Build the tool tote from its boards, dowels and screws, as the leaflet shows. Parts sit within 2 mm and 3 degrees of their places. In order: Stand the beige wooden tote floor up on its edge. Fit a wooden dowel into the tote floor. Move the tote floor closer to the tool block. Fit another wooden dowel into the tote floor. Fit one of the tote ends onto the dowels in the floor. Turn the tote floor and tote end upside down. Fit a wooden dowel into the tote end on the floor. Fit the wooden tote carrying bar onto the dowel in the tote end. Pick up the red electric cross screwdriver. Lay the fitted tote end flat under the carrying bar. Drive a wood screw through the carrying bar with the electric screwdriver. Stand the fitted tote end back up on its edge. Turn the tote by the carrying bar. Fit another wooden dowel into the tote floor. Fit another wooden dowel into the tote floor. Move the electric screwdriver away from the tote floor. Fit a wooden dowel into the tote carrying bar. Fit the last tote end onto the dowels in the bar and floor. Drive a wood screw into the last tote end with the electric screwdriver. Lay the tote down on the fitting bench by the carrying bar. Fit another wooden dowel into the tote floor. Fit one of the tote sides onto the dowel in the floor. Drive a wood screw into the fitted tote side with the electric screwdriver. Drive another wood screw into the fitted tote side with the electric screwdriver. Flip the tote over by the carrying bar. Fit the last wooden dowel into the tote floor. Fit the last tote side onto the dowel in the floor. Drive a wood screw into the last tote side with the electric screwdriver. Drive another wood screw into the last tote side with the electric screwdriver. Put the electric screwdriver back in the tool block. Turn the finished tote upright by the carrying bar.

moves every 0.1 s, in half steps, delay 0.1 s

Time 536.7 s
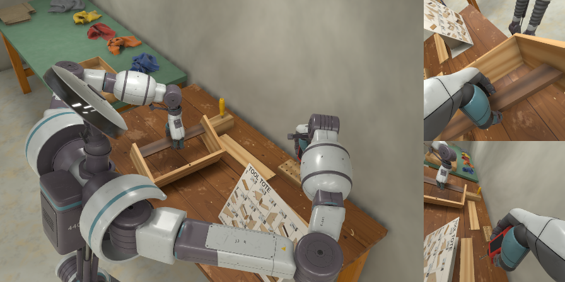C541 R581763537500600500499500600033t504530650i531579653m507589655e565729402 L449834637473589537453455576043t521472653i530408655m506408654e350736624

L486518519486500489500e488502496
L486518519486502489500
L487518518484502491500
L486520519484500491500
L487520518484500491500
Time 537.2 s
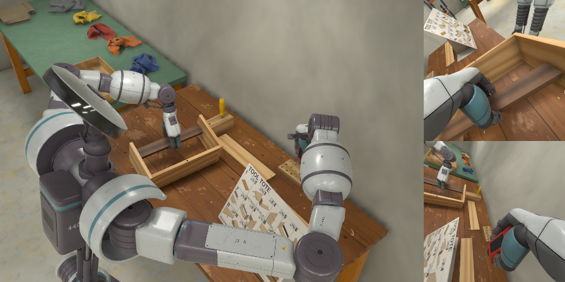C541 R581763537500600500500500600033t504530650i531579653m507589655e565728402 L446840642482595524450470581043t522472653i530409655m506408654e347737622

L487520518486500489500
L488520516486500489500
L489520514487500490500
L490518513489500492500
L492516511490500493500
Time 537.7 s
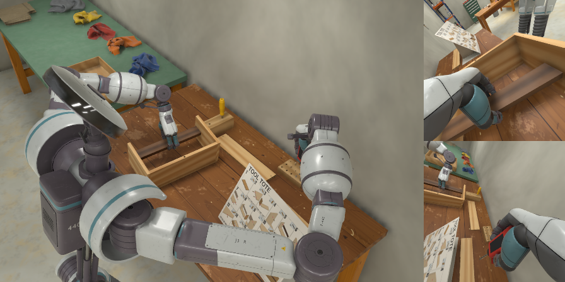C541 R581763537500600500500500600033t504530650i531579653m507589655e565728402 L443845646490599511447485584043t522472653i530409655m506408654e346741622

L493516510490500493500
L493514510490502493500
L493514510490502493500
L493514510491500496500
L494512508492500497500
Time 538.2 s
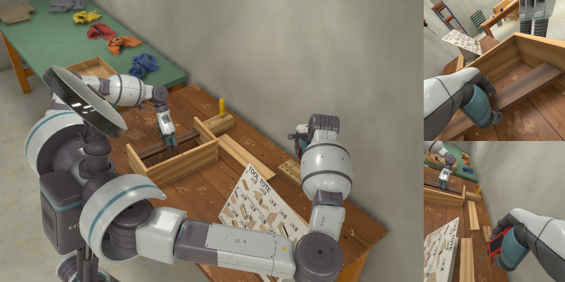C541 R581763537500600500500500600033t504530650i531579653m507589655e565728402 L441851648498600501447498585043t522472653i530409655m506408654e348746621

L496506505495500496500
L498502503
hold
Rt513545484
hold
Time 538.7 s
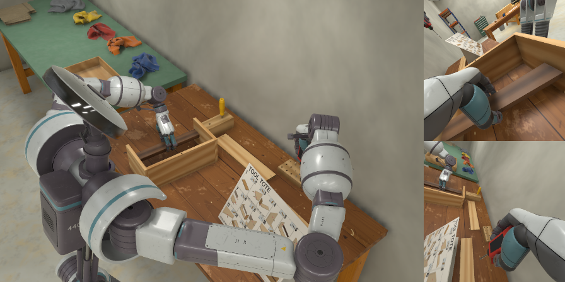C541 R581763537500600500500500600033t504530650i531579653m507589655e565728401 L441852649500600498447502585043t522472653i530409655m506408654e348747621

L500494500498500499500
hold
hold
hold
hold
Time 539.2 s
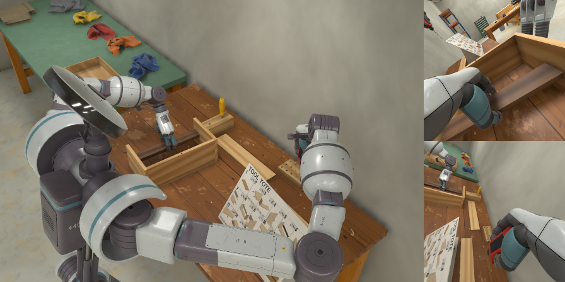C541 R581763538500600500499500600033t503531650i531579653m507589655e565728402 L441852649500600497447502585043t522472653i530409655m506408654e348747621

L498492499498500499500
hold
hold
hold
L500502500500500500500t504463488i500525493m500514496
Lt501487498i500509499m500505499
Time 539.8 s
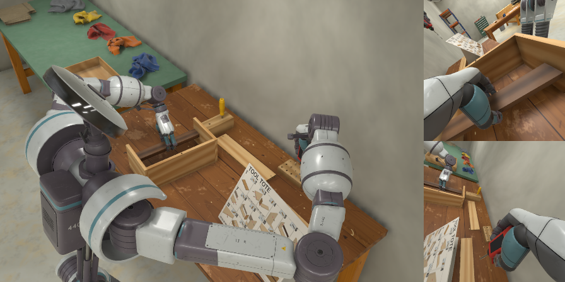C541 R581763537500600500500500600033t503531650i531579653m507589655e565728402 L441852649500600497447502585043t522472653i530409655m506408654e348747621

Lt500501500i500499500m500499500
hold
Li500499500m500499500
Lt500500499i500499500m500499500
Lt500502500i500497500m500497500
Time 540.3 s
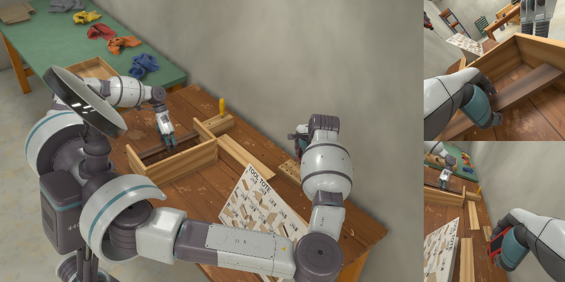C541 R581763537500600500500500600033t503531650i531579653m507589655e565728402 L441852649500600497447502585048t522475653i530406655m506406655e348747621

Lt500507500i500493500m500493500
Lt500512500i500491500m500491500
Lt500512500i500490500m500489500
hold
Lt500503500i500497500m500497500
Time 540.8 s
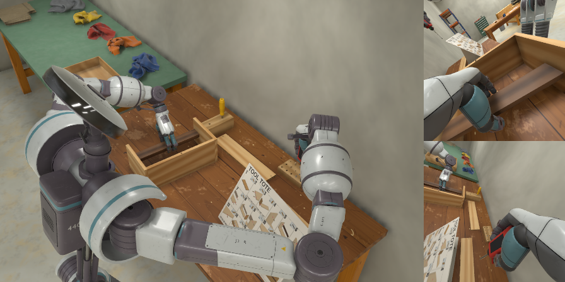C541 R581763537500600500500500600033t503531650i531579653m507589655e565728402 L441852649500600497447502585070t522486653i530396655m506395655e348747621

Li500501500
Lm500502500
Li500502500m500503500
Rt515545484m500479492
hold
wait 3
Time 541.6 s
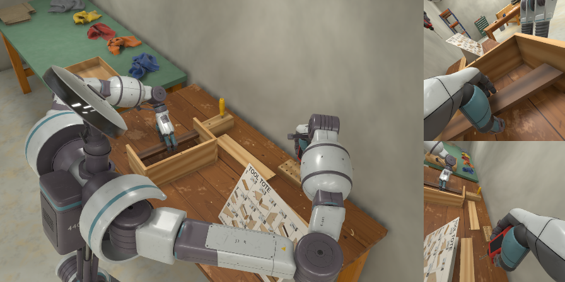C541 R581763537500600500499500600033t503531650i531579653m509589655e565728402 L441852649500600497447502585071t522488653i530396655m506396655e348747621

L500498500503500502500
hold
hold
hold
L499490502
L499476502
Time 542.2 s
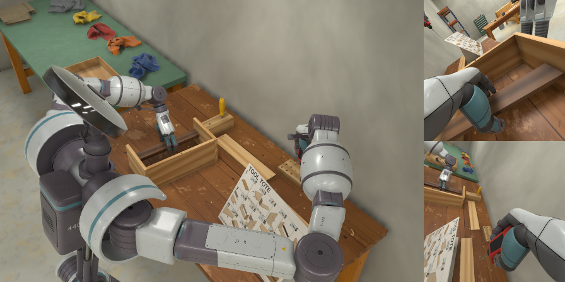C541 R581763537500600500500500600033t503531650i531579653m509589655e565728402 L441852649499600498447501585071t522488653i530396655m506396655e348747621

L500458503
L500446500
L501432498
L500424500
L500424503e483470500
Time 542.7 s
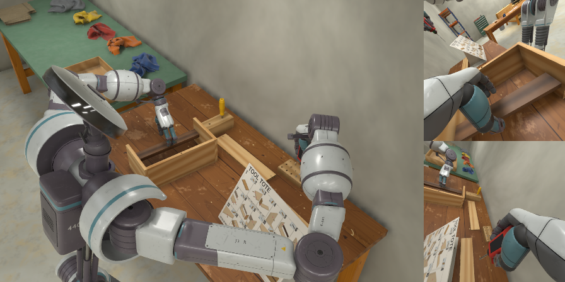C541 R581763537500600500499500600033t503531650i531579653m509589655e565728402 L441839650499600499447500585071t522488653i530396655m506396655e345743621

L500436500e492474501
Rt516545484 L503450500
L502466501
L497486500
hold
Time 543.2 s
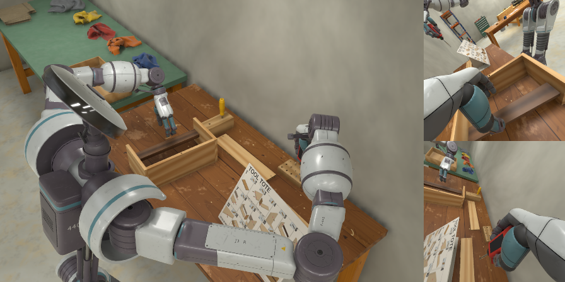C541 R581763537500600500500500600033t504530650i531579653m509589655e565728402 L441826650499600499447500585071t522488653i530396655m506396655e341737621

L500498500
hold
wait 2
Li500499500m500501500
Lt500506501i498492501m500514495
Lt500515501i495483500m501537476
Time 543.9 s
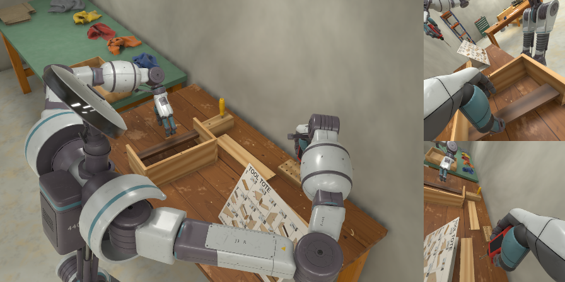C541 R581763537500600500500500600033t504530650i531579653m509589655e565728402 L441825650499600499447501585072t522489653i530394655m506399654e341737621

Lt500522499i493481499m502544454
Lt500520498i494483497m502534450
hold
hold
Lm500501493
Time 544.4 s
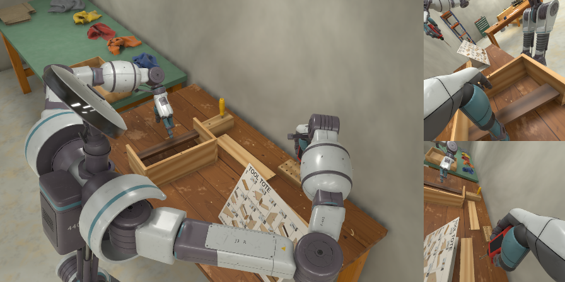C541 R581763537500600500500500600033t504530650i531579653m509589655e565728402 L441825650499600499447501585084t521513652i522372653m508446599e341737621

Lm500499494
hold
hold
L518496496500498500500t500493502i499509502
L540492493498492499500t500490502i499512502
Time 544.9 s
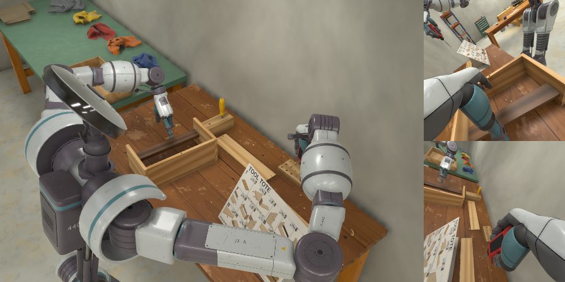C541 R581763537500600500499500600033t504530650i531579653m509589655e565728402 L442825650499600499446501584084t521513652i522373653m508445593e342737621

L570486487498488499500t500487501i499514501
L589484484501484498500t500488500i500512500
L607480480501480498500t500491500i500511500e551500515
L610480479500478497500t500491500i500511498e554498515
L611480478500478497500t500490500i501511492e558502513
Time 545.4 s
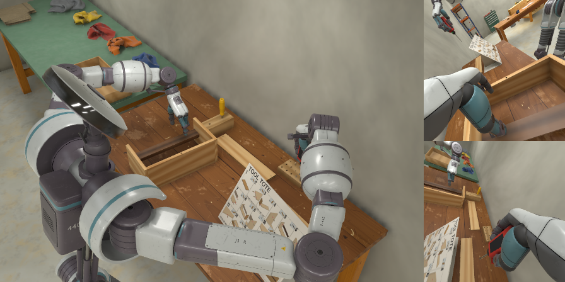C541 R581763537500600500500500600033t504530650i531579653m509589655e565728402 L462822646499600498436501577058t522497654i521392655m508445593e350738623

L613482479501478496500t500491496i502511486e560504510
L614486477501478496500t501490491i503509483e566504509
L614492477501478496500t501490485i502509488e568504508
L614494477500478497500t502492485i502509494e570504507
L615494479501478496500t501493488i501510499e572504506
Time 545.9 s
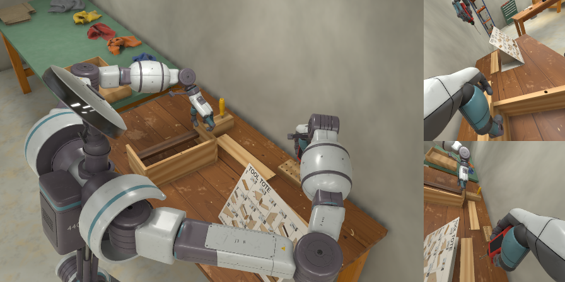C541 R581763537500600500500500600033t504530650i531579653m509589655e565728402 L491818640501600497423503563033t523480642i525409636m508445593e367739626

L614494477501478496500t501493493i501510500e575502503
L614496477501478496500t500491497i500505500e577502500
L613494479501478496500t500491499i501505500e581500495
L614500477501478496500t500493500i500504500e583500492
L615498479501478496500t500493500e584498490
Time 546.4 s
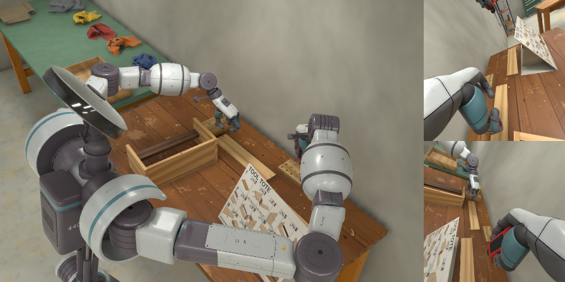C541 R581763537500600500499500600033t504530650i531579653m509589655e565728402 L520817634503600497412504547015t524469633i526420635m508445593e388740626

L614498477502478497500t500499500i500501500e588496488
L614498477502478497500t501496498i502508497m500500498e589496484
L615494479502478497500t500502500i500501500m500501500e591492478
L614498477501478496500t500498500m500500501e595494473
L614498477501476496500i499498500m500500501e595494469
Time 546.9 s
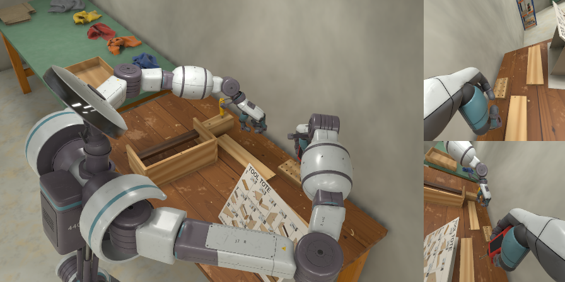C541 R581763537500600500499500600033t504530650i531579653m509589655e565728402 L549817628505600498405505530008t524464633i527426634m508446592e411739623

L615496479502476497500t501489496i502509495m500500498e597492463
L613496479502478497500t500499500i500499500m500501500e601492458
L605498479502480497500t500500501m500500501e596494454
L595496483502482497500t499502502e587494453
L574494488502486497500
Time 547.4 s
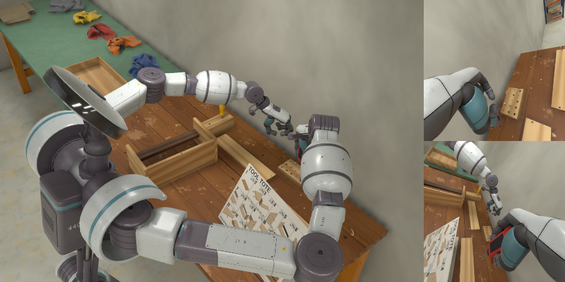C541 R581763537500600500500500600033t504530650i531579653m509589655e565729402 L577816623507600498401507512005t524461633i527425635m508446593e437738612

L548496493502490497500
L522498497
hold
hold
hold
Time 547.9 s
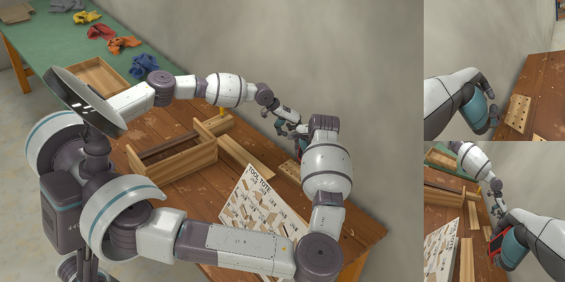C541 R581763537500600500499500600033t504530650i531579653m509589655e565728402 L586815621508600499400508506005t524460633i527424635m508446593e447737606

R500502500 L500504500
R502520501499500502500e504546508 L500526497499500502500e494552505
R502544501e510598517 L496554495498500503500e488610513
R500568503498500503500e512632521 L494582498e484652518
R502560504e512630521 L500570503e484648515
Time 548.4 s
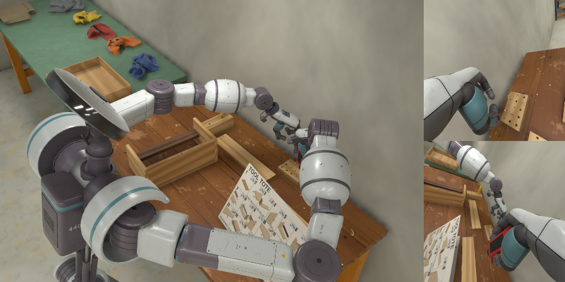C541 R581770537498600499500501600033t504530650i531579653m509589655e565738403 L585824619506600498400506506005t524460633i527423635m508446593e446748606

R500540503e509612522 L504542505e490624507
R497530498e507596520 L499532502e495606504
R494522498500500497500e507584520 L498522499e498596503
R497518500501500496500e508584523 L500516500e501596498
R499512502t516546484e507582528 L503512502503500500500e504594495
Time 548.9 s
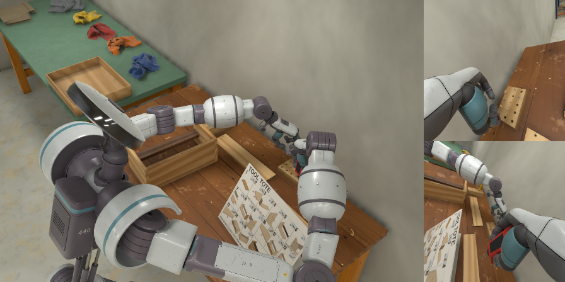C541 R581781537499600500500500600033t504530650i531579653m509589655e568766408 L586834621507600498400507506005t524460633i527423635m508446593e444780609

R502498501501500498500e502558524 L505498504e507566488
R500488500e501524516 L504488501501500498500e506528489
L501488498501500498500
hold
hold
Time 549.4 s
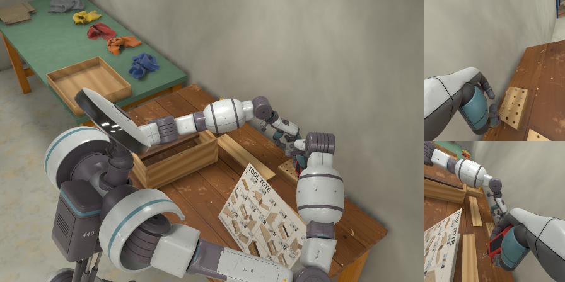C541 R581781537500600501500499600033t504530650i532579653m509589655e568778412 L586833621508600500401508506005t524460633i527423635m508446593e445793607

L515516504500502500500
L531528508500506500500
L552544511499512502500
L564556515502514501500
L552572511502510501500
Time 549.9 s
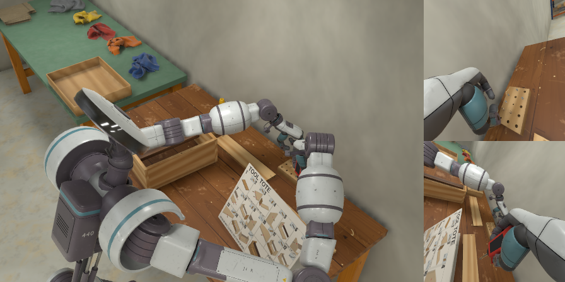C541 R581781537500600500500500600033t504530650i532579653m509589655e568778412 L594840623508600498401508511005t524460633i527423635m508446593e452792603

L530582507502506501500
L509568504
L502546501
L499522502
L500510500
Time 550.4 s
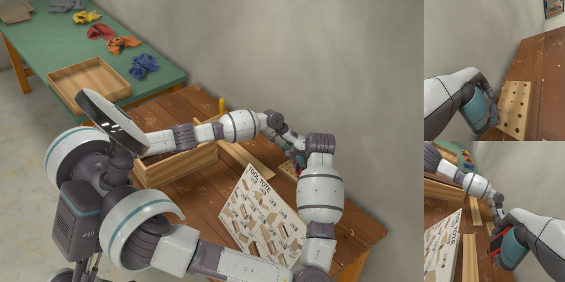C541 R581781537500600500500500600033t504530650i532579653m509589655e568778412 L599856624507600498401507516005t524460633i527423635m508446593e467790591

hold
hold
L498512503501500498500
L497524508
L497534508
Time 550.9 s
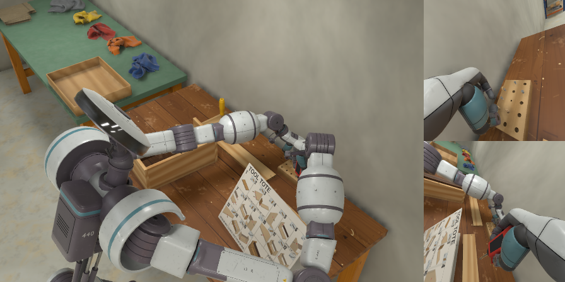C541 R581781537500600500500500600033t504530650i532579653m509589655e568778412 L599858625508600499401508515005t524460633i527423635m508446593e467791591

L500530503
R500498500 L501528498
L500524497
L498514499
hold
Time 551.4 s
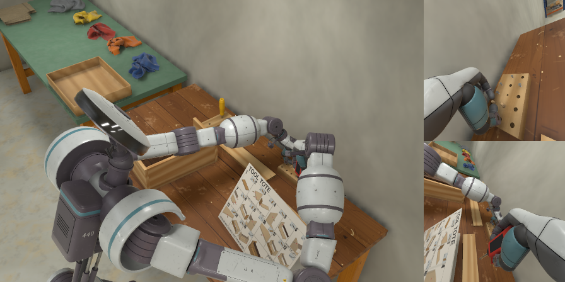C541 R581781537500600500500500600033t504530650i532579653m509589655e568778412 L599865625508600499402508516005t524460633i527423635m508446593e470791587

L500500500
hold
hold
L500504500
L500508500
L500508500
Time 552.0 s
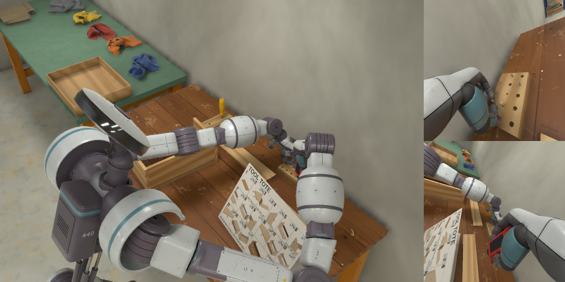C541 R581781537500600500500500600033t504530650i532579653m509589655e568778412 L599865625508600499402508515005t524460633i527423635m508446593e470791587

hold
Lt501501501
hold
Lt501502502
L500504500t500502502
Lt500500501i500501500
L500504500t500496501i500504500
hold
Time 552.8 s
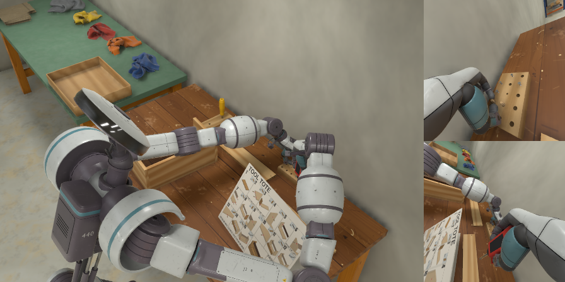C541 R581781537500600500500500600033t504530650i532579653m509589655e568778412 L599865625508600499401508515005t524460633i527424635m508446593e471791586

Li501505500
Lt500497500i501505500
hold
Lt500497500i500499500
Lt500501500i500501500
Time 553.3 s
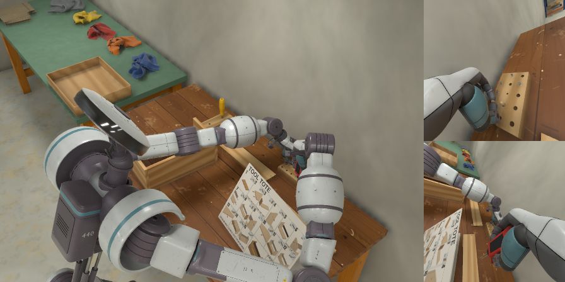C541 R581781537500600500500500600033t504530650i532579653m509589655e568778412 L599865625508600499402508515000t524455633i528430635m508446593e470791586

Lt500499499i500502499m500500498
Lt500498499i500505498m500501496
Lt501496498i501505497
Li501505498m500500496
L498502499m500500496
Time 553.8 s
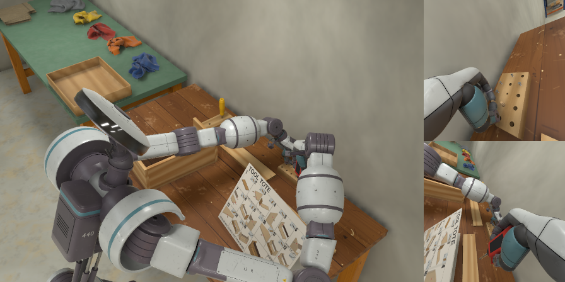C541 R581781537500600500500500600033t504530650i532579653m509589655e568778412 L600866625508600499402508515000t524454632i527430635m508446590e471791586

Lm500500496
Lm500500496
L500500500
L498492499m500500496
L498482499
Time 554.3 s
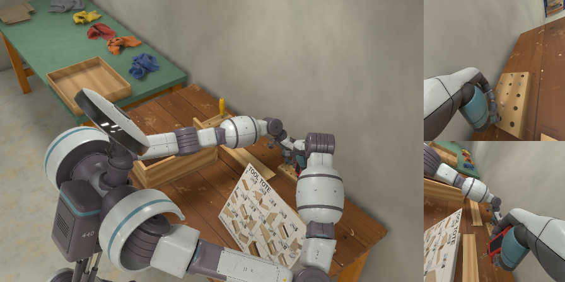C541 R581781537500600500500500600033t504530650i532579653m509589655e568778412 L599865625508600499401508515000t524454632i528431635m509446584e470791587

L500472500i501505498m500500496
L500468500
L500464500
L494460501498502499500t500496499m500498498e479494525
L470454497498506499500e447510545
